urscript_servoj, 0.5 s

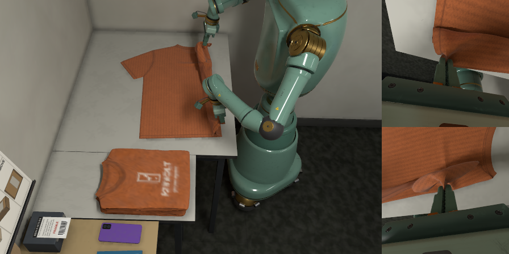R joints 29 50 -40 131 90 -125 99, 369 -243 151, 20 0 -98, 1 -100 0, 3. L joints 32 43 -50 114 109 -133 104, 320 220 78, -24 0 -97, 0 -100 0, 3. Torso joints 394. Base. Camera 526 1281 1255, -4 -65 -76, -100 4 2
servoj([0.5021, 0.8713, -0.6970, 2.2907, 1.5721, -2.1799, 1.7282]) # right
rq_move(247) # right
servoj([0.5546, 0.7435, -0.8672, 1.9932, 1.8939, -2.3205, 1.8163]) # left
rq_move(248) # left
set_torso([0.394])
set_base([0.000, 0.000, 0.0000])

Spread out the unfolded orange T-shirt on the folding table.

servoj([0.5017, 0.8721, -0.6973, 2.2927, 1.5720, -2.1805, 1.7297]) # right
rq_move(255) # right
servoj([0.5542, 0.7445, -0.8676, 1.9951, 1.8936, -2.3207, 1.8181]) # left
rq_move(253) # left
set_base([-0.019, 0.000, 0.0000])
